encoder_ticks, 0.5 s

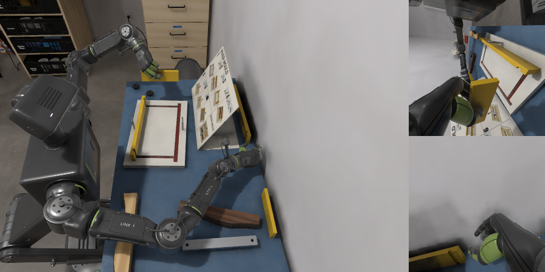R joints 79 25 -83 73 21 -28 129, 724 -13 77, 44 79 -43, 90 -42 15, 15, tips 15 26 125, 15 68 125, 6 43 74, -10 40 66, -22 39 59. L joints 104 94 -75 101 136 -79 -103, 395 391 188, 69 -16 -71, 22 98 0, 6, tips 14 -34 124, 23 -55 125, 2 -54 125, -10 -43 56, -22 -42 51. Torso joints 276. Base. Camera 338 -615 946, 18 61 -77, 97 -24 4
2945,2331,1106,2879,2284,1729,3516,15,15,26,125,15,68,125,6,43,74,-10,40,66,-22,39,59,3232,3118,1190,3202,3594,1147,873,6,14,-34,124,23,-55,125,2,-54,125,-10,-43,56,-22,-42,51,276,0,0,2048

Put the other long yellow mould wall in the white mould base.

2912,2273,1129,2813,2236,1746,3524,15,15,26,125,15,68,125,6,43,75,-10,40,66,-21,39,59,3232,3118,1190,3202,3594,1147,873,0,15,-65,110,20,-39,118,4,-38,116,-10,-42,56,-22,-42,51,276,0,0,2048
